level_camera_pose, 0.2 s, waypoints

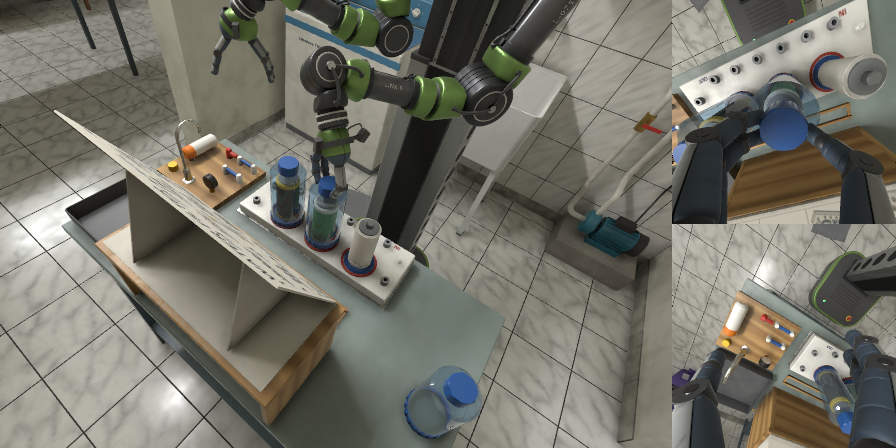R -196 446 888, 0 100 0, 100 0 1, 126, tips 0 -75 145, 12 74 146, -12 74 146. L 44 512 551, 1 100 1, 45 1 -89, 39, tips 0 29 145, 12 -28 146, -12 -26 146. Base. Camera 750, 9 76 65, 99 -12 0
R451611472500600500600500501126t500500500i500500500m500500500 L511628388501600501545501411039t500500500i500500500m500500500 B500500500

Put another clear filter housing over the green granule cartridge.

L511629388501600501529501404024t500479494i500519495m500515496
